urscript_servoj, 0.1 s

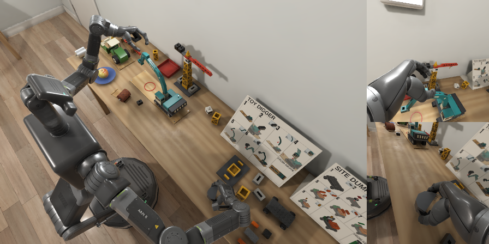R joints 41 81 -54 66 133 -75 -68, 365 -521 55, -25 25 -94, 71 70 -1, 65, tips 15 8 124, 24 86 125, 6 89 125, -10 41 59, -21 39 54. L joints 60 35 -4 105 64 -90 47, 539 220 391, 18 -68 -71, -98 -7 -18, 40, tips 15 -20 124, 23 -74 126, 7 -74 125, -10 -41 66, -22 -39 60. Torso joints 255. Base. Camera 115 -568 1138, 33 37 -87, 75 -67 0
servoj([0.7229, 1.4193, -0.9436, 1.1548, 2.3236, -1.3058, -1.1820]) # right
rq_move(84) # right
set_thumb([0.015, 0.008, 0.124]) # right
set_index([0.024, 0.086, 0.125]) # right
set_middle([0.006, 0.089, 0.125]) # right
set_ring([-0.010, 0.041, 0.059]) # right
set_little([-0.021, 0.039, 0.054]) # right
servoj([1.0386, 0.6115, -0.0711, 1.8364, 1.1223, -1.5774, 0.8179]) # left
rq_move(150) # left
set_thumb([0.015, -0.020, 0.124]) # left
set_index([0.023, -0.074, 0.126]) # left
set_middle([0.007, -0.074, 0.125]) # left
set_ring([-0.010, -0.041, 0.066]) # left
set_little([-0.022, -0.039, 0.060]) # left
set_torso([0.255])
set_base([0.000, 0.000, 0.0000])

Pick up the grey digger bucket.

servoj([0.7749, 1.4290, -0.9288, 1.2826, 2.2562, -1.3163, -0.9665]) # right
rq_move(122) # right
set_thumb([0.016, 0.030, 0.122]) # right
set_index([0.023, 0.075, 0.125]) # right
set_middle([0.006, 0.076, 0.123]) # right
set_ring([-0.010, 0.041, 0.058]) # right
set_little([-0.021, 0.040, 0.053]) # right
rq_move(149) # left
set_thumb([0.015, -0.020, 0.125]) # left
set_index([0.023, -0.075, 0.126]) # left
set_ring([-0.010, -0.041, 0.065]) # left
set_little([-0.021, -0.039, 0.060]) # left
set_base([0.000, 0.000, 0.0001])
